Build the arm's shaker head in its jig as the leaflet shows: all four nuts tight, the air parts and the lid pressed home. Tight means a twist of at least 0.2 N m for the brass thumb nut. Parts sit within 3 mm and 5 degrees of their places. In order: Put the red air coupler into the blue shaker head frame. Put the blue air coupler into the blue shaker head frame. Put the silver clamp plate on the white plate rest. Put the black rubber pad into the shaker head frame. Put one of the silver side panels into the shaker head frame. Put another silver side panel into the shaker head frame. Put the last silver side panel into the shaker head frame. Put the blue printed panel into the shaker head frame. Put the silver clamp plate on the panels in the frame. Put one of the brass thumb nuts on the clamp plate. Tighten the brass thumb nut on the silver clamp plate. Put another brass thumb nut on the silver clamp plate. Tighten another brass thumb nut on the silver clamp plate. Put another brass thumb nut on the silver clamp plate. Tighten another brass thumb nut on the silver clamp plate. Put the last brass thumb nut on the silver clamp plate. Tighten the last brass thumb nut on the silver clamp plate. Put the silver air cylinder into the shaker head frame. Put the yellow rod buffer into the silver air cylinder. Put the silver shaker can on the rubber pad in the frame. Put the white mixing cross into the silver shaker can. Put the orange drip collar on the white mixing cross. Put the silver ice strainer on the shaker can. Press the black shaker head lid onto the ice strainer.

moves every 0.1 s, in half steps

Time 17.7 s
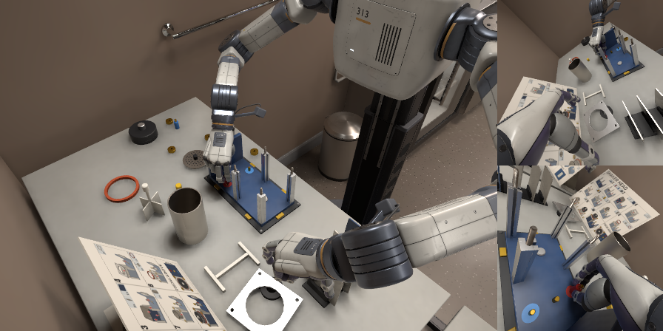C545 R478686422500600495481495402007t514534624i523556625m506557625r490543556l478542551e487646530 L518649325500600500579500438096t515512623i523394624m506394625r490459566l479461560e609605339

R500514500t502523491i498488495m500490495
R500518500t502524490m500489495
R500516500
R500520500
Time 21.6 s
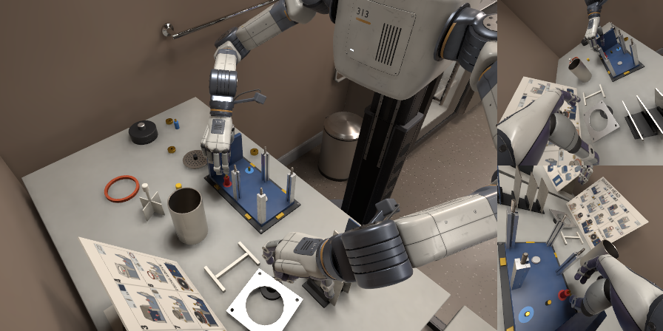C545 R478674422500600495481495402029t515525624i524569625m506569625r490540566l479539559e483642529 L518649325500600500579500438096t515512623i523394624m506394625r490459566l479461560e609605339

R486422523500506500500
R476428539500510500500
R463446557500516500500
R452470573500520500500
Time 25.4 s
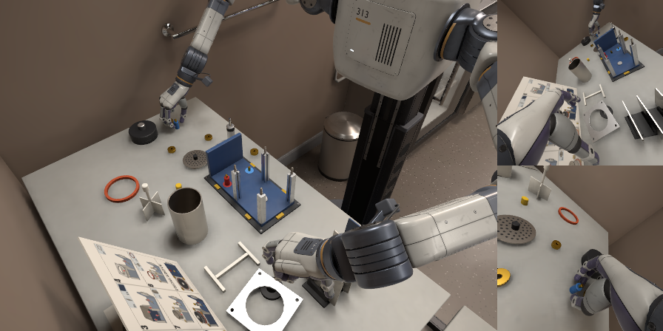C545 R431693494495600496422493437023t515527624i524566625m506566625r490540566l479539559e489596566 L518649325500600500579500438096t515512623i523394624m506394625r490459566l479461560e609606339

Rt500503500i500495500m500495500
Rt500503500i500495500m500495500
Rt500503500i500495500m500495500
Rt500503500i500495500m500495500
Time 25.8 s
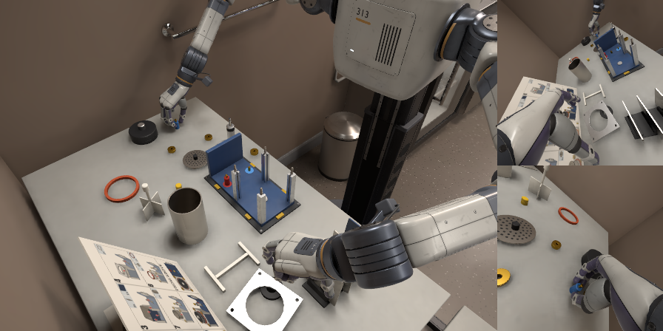C545 R431693494495600496422493437014t515531624i524560625m506560625r490540566l479539559e489596566 L518649325500600500579500438096t515512623i523394624m506394625r490459566l479461560e609606339

Rt500504500i500495500m500495500
Rt500504500i500495500m500495500
Rt499500500i500497500m500499500
Rt500507498i499497498m500497498r500501499
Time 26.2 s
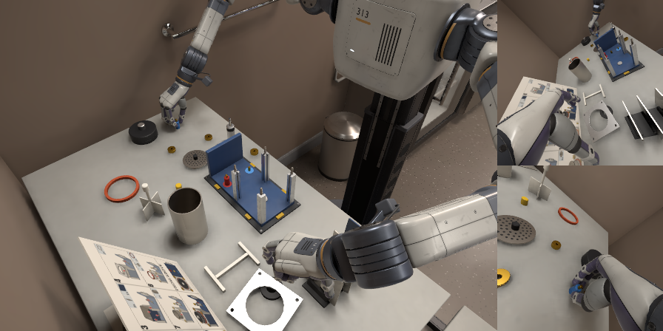C545 R431693494494600496422493437010t515531625i524556626m507557626r490540566l479539559e489596566 L518649325500600500579500438096t515512623i523394624m506394625r490459566l479461560e609606339

Rt501514495i498495497m499494496r500500497l500500498
Rt502519494i498493497m499492496l501500497
Rt502517494r500500497
R500492500i498492497r500500497l501501497
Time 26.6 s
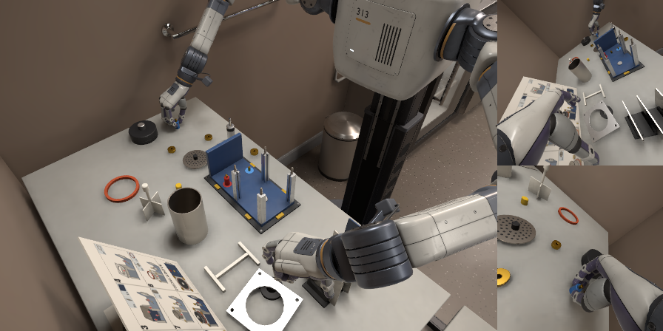C545 R431693494495600496422493437008t515534624i524556625m506556625r490540564l479539557e489596566 L518649325500600500579500438096t515512623i523394624m506394625r490459566l479461560e609606339

R500480500m500492496r500500497
R500470500t501513496i498493497r500500497l500500498
R500468500t501510497i499494498m500494497r500500497l500500498
R500476500l500500498
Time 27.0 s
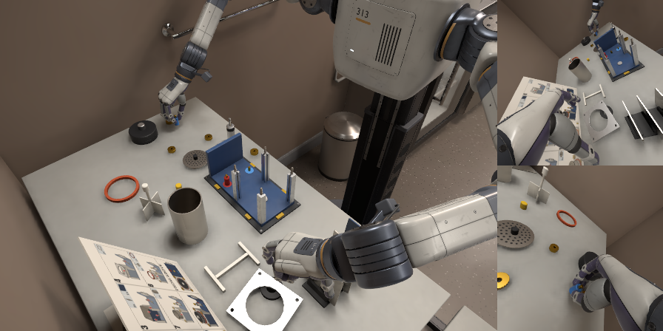C545 R431688494494600496422493437008t515533624i524556625m507556625r490540560l479539554e489591566 L518649325500600500579500438096t515512623i523394624m506394625r490459566l479461560e609606339

Rt501511497r500501498l500501498
Rr500501498
R500500500
Rr500501499l500501499
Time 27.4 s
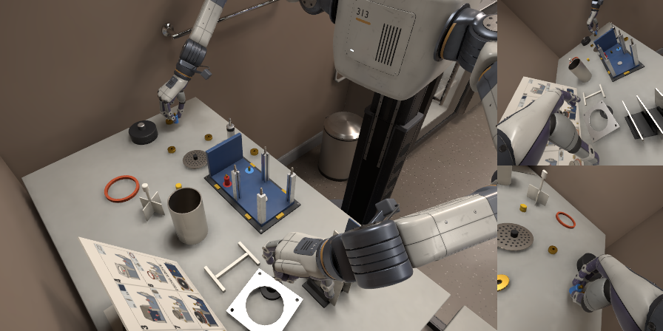C545 R431686494495600496422493437008t515533624i524556625m507556625r490541557l478541552e489590566 L518649325500600500579500438096t515512623i523394624m506394625r490459566l479461560e609606339

hold
hold
R502486500r499501499l500501499
R505470495500498500500
R514452485500496500500
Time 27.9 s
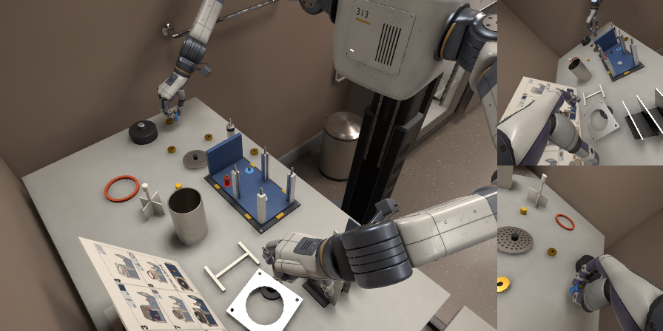C545 R432683493495600496423493437008t515533624i524556625m507556625r490542556l478542551e489587566 L518649325500600500579500438096t515512623i523394624m506394625r490459566l479461560e609606339

R528442475500492500500
R544430460500486500500
R558428445500482500500
R573436431500476498500
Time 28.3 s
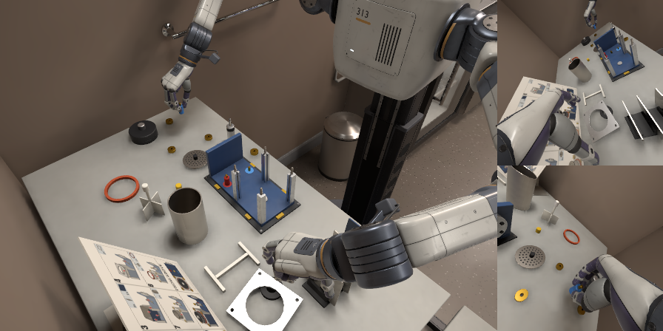C545 R441669485495600496430493429008t515533624i524556625m507556625r490542556l478542551e490576565 L518649325500600500579500438096t515512623i523394624m506394625r490459566l479461560e609606339

R586450420500472498500t501514496m499494497r500501500
R595464413500470498500t501512497m499494498
R594472411500470500500t501513496
R580480425500474500500t501514496i498493498m500493497
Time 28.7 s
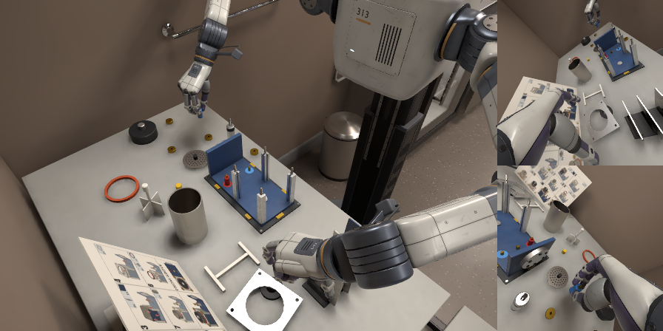C545 R458662469496600495444494418008t515533624i524556625m506556625r490543556l478542551e489579564 L518649325500600500579500438096t515512623i523394624m506394625r490459566l479461560e609606339

R563484440500480498500t501512496i499494498m500494497
R552488450500484498500t501514495i498493497m500493496
R554488450500484498500t501511496i499494498m500494497
R572484433500478500500
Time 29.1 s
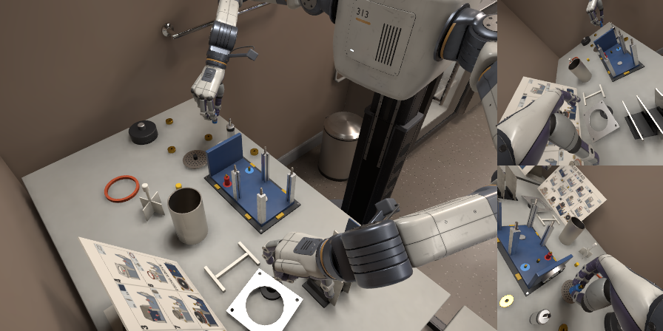C545 R471659457498600495456494410008t515533624i524556625m507556625r490543556l478542551e489606565 L518649325500600500579500438096t515512623i523394624m506394625r490459566l479461560e609606339

R587484416500472500500
R589500414502470500500
R582522421502474500500
R566548438500480500500
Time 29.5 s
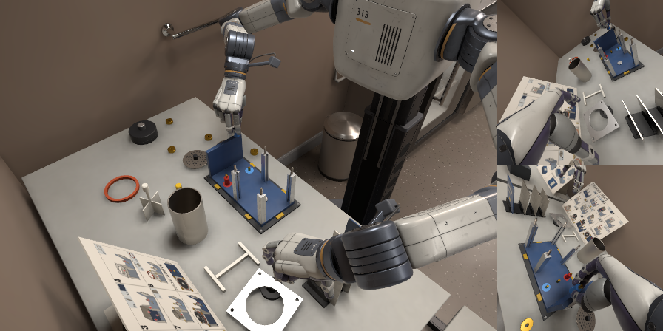C545 R488661440498600495474495404008t515533624i524555625m507556625r490543556l478542551e487633548 L518649325500600500579500438096t515512623i523394624m506394625r490459566l479461560e609605339

R551568453500484500500
R534580472500488500500
R520580484t501513497
R509572492t501514496m499493497
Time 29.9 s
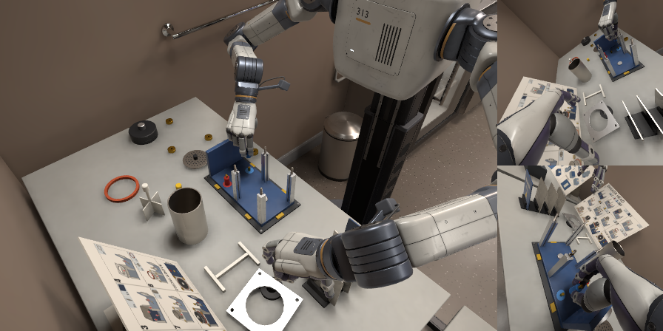C545 R495676435499600495481495402008t515533624i524555625m507556625r490543556l478542551e491644541 L518649325500600500579500438096t515512623i523394624m506394625r490459566l479461560e609605339

R504556497
R500532500i498494497
R500516502
R498506500
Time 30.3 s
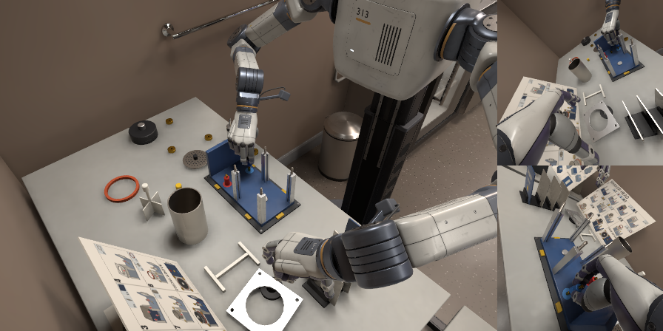C545 R495682434499600495481495402008t515533624i524556625m506556625r490543556l478542551e493646542 L518649325500600500579500438096t515512623i523394624m506394625r490459566l479461560e609606339

R498504500t501511496i499495498m500495497
R500502500m500495498
hold
hold
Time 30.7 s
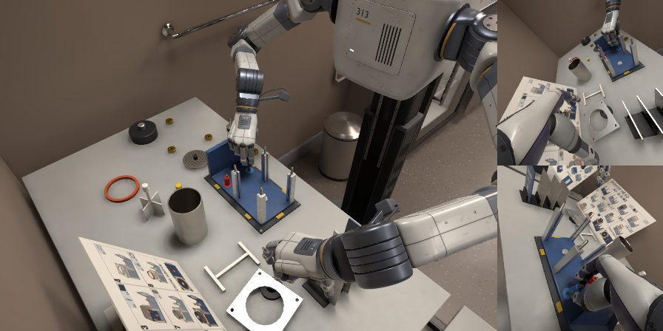C545 R495683434498600495480495402008t515533624i524556625m506557625r490543556l478542551e494646542 L518649325500600500579500438096t515512623i523394624m506394625r490459566l479461560e609606339

R500500500
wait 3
R500504502499500504500
R500508502495500507500
R500512502
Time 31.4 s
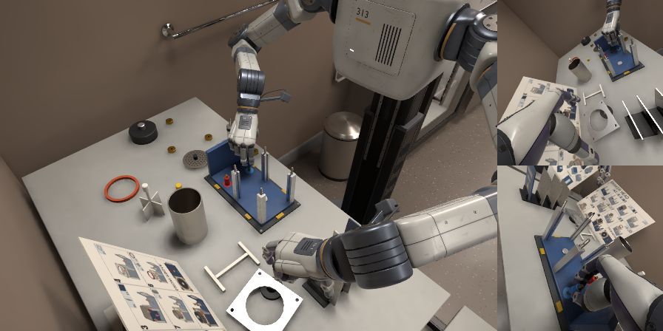C545 R495683435496600494481493402008t515533624i524556625m506557625r490543556l478542551e495647543 L518649325500600500579500438096t515512623i523394624m506394625r490459566l479461560e609606339

R500514502
R498516500
R500516500
R500510500t501511497m499493497
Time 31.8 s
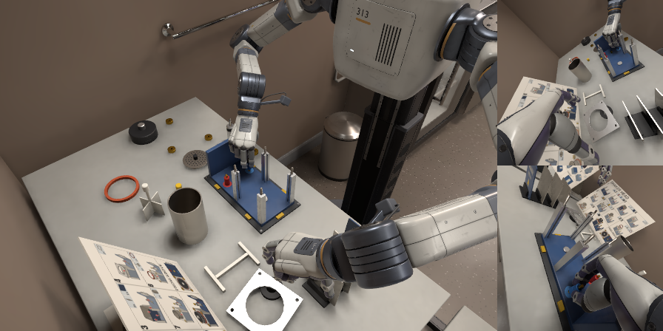C545 R495686435495600493481492402008t515533624i524556625m506557625r490543556l478542551e496647544 L518649325500600500579500438096t515512623i523394624m506394625r490459566l479461560e609606339

hold
hold
R500506500t501513496i498494498
R500512500t501517495i498492498m500492496
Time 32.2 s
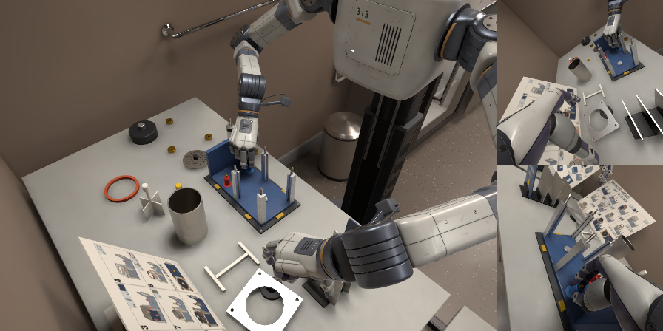C545 R495687435495600493481492402008t515533624i524556625m506556625r490543556l478542551e496647544 L518649325500600500579500438096t515512623i523394624m506394625r490459566l479461560e609606339

R500516500
R500516500i498491497m500491496
R500520500t502518493
R500524500t502521492i498490496m499490495
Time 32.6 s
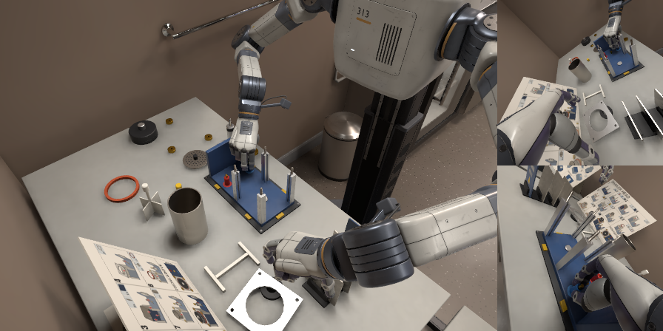C545 R495689435495600492481491402007t515534624i524555625m506556625r490543556l478542551e497648544 L518648325500600500579500438096t515512623i523394624m506394625r490459566l479461560e609605339

R498524500502500500500t502523491i498489495m499489494
R498520502t503524491i497489495m500488494
R498512500m500489495
R500506500
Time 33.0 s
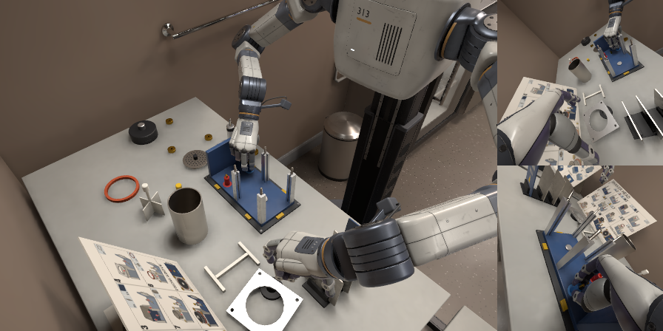C545 R495689435495600492481491402006t515534623i524555625m506556625r490543556l478542551e497648544 L518649325500600500579500438096t515512623i523394624m506394625r490459566l479461560e609606339

R500498500
R498492500
hold
Rt502520492
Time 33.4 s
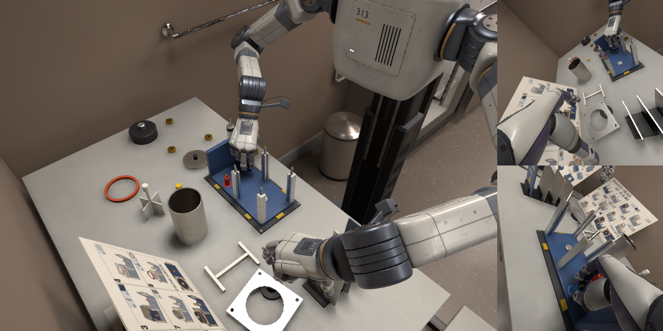C545 R495689435495600493481493402006t515535624i524556625m505556625r490543556l478542551e496648544 L518649325500600500579500438096t515512623i523394624m506394625r490459566l479461560e609606339

Rt502522491m500487493
Ri497487495
hold
Rt501511496i499493497m501494497
Rt501500500i500500499m501500500
Rt500498500i500502500m500502500
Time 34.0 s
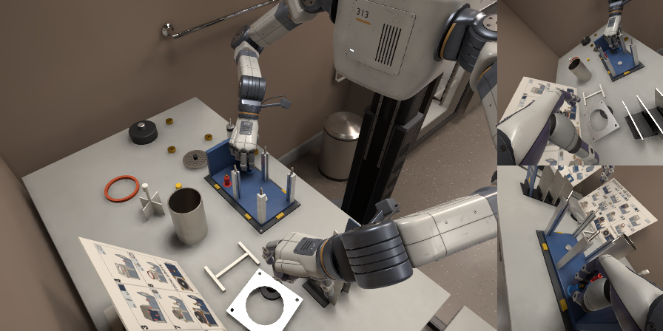C545 R495688435495600493481492402009t516533624i524557625m505557626r490543556l478542551e496648544 L518649325500600500579500438096t515512623i523394624m506394625r490459566l479461560e609605339

Rt500496500i500504500m499504500
R500496500t499491500i501511500m499511500r500499502l500499501
Rt499490500i500512500m501511500r500499504l501497503
Rt500495500i499508500m502507500l500499504
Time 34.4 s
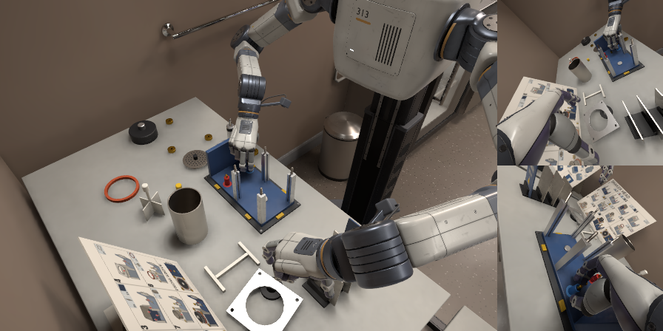C545 R495688435495600493481492402026t515525624i525566625m504566625r490542558l478541552e496648544 L518649325500600500579500438096t515512623i523394624m506394625r490459566l479461560e609605339

Rr500499506l500499503
Rt500502500l501499506
Rr500499505
Rr500500502
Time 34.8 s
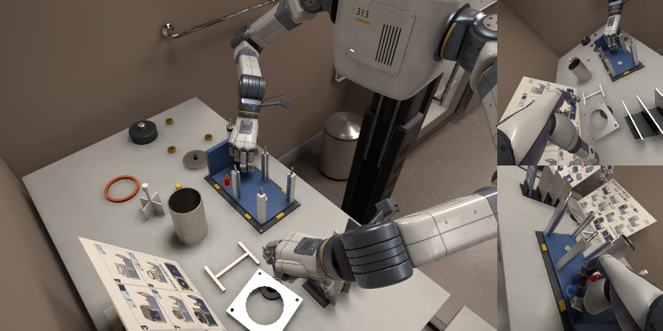C545 R495688435495600493481492402028t515525624i523569625m506568625r490540565l479539559e496648544 L518649325500600500579500438096t515512623i523394624m506394625r490459566l479461560e609606339

Rr500500502
R500492500
R500476500
R500464500
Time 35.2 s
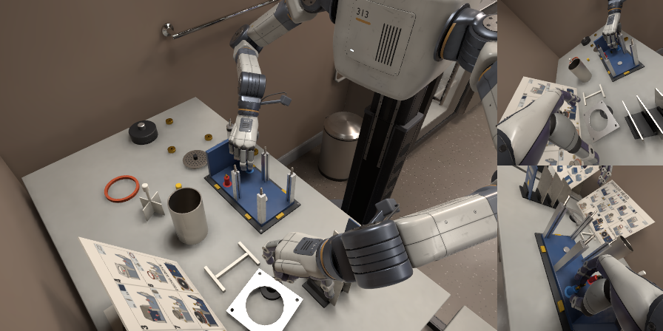C545 R495686435495600493481492402028t515525624i523569625m506568625r490541566l479539559e496647544 L518649325500600500579500438096t515512623i523394624m506394625r490459566l479461560e609606339

R500460500
R500468500
R500484500
hold
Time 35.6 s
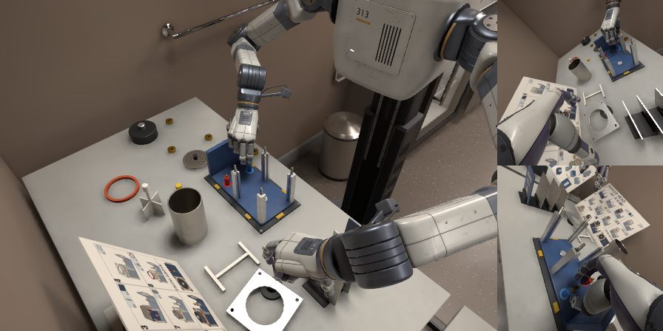C545 R495680435495600493481492402028t515525624i523569625m506568625r490541566l479539559e494646543 L518649325500600500579500438096t515512623i523394624m506394625r490459566l479461560e609606339

hold
R500500500
Li499500500m500507500
Li496500500m499533494
Li494500500m499555473
Li494500500m500551457
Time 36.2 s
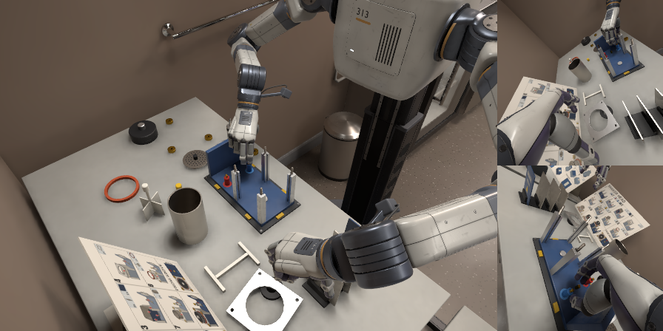C545 R495680435495600493481492402028t515525624i523569625m506568625r490541566l479539559e494646543 L518649325500600500579500438086t515512623i520394624m505428618r490459566l479461560e609606339

Li496500500m501528461
hold
Lm501503492
Lm500500494
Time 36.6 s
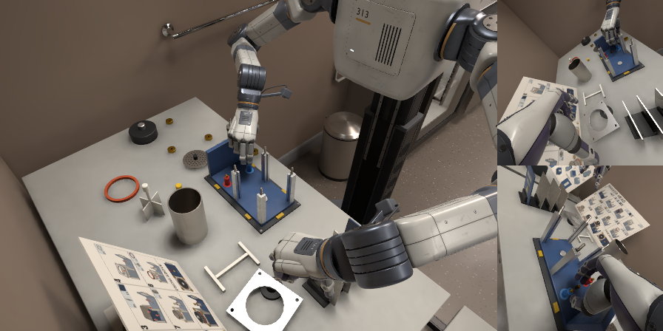C545 R495680435495600493481492402028t515525624i523569625m506568625r490541566l479539559e494646543 L518649325500600500579500438072t515512623i516395624m506457579r490459566l479461560e609606339

R500498500 L498502500t500495501i499510501
R498486500 L491508497500500498500t500488501i499517499
R496470503 L485520494498500498500t500487501i500516497
R491448508 L481540493497502496500t500488498i500514486
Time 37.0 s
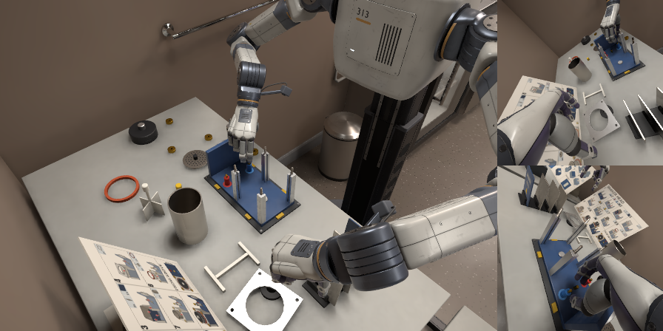C545 R494677435495600493481492402028t515525624i523569625m506568625r490541566l479539559e493645543 L516650325500600500579500438053t515502624i515411623m506456574r490459566l479461560e607606340

R484432513 L480562491t500490492i501512484
R469416522502498500500 L479588494497500496500t500487485i501510488
R455410532504496497500 L481606493498500498500t501490485i502510495
R437414547504496497500 L489616496t501489489i501503499e467542520
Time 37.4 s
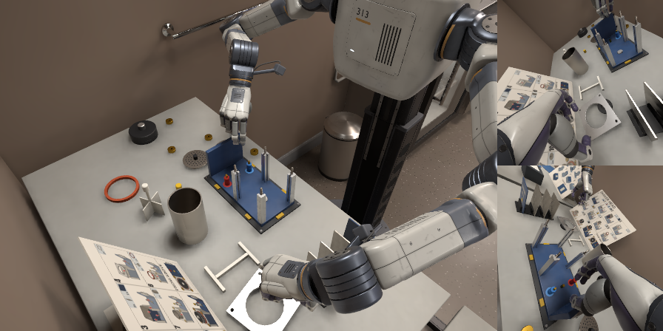C545 R489661439495600494482493402028t515525624i523569625m506568625r490541566l479539559e486635546 L512667323503600498578497438031t516486611i516426608m506456574r490459566l479461560e599613343

R423424560504496497500 L495616497t501490495i501505500
R410440568504494497500 L500604500498500500500t500495499i501506498m500500499r500500499l500500499
R405456573505494495500 L500584502t500499500i500503500m500501500r500501500l501500500
R401470576505494495500 L500560500t500499500
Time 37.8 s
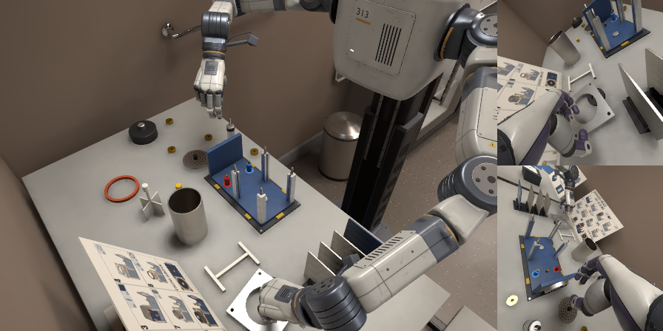C545 R472648452498600497485496401028t515525624i523569625m506568625r490541566l479539559e485613559 L512688323503600498578497437020t517478607i518432607m506456574r490460566l479461559e594621348

R405480573506496497500 L500540498t500498500m500500501
R419488561504496497500 L498522500t500497499i500503499
R434492550 Lt500498500i500499500r500499500
R452498537502498500500 L500502500i500499500
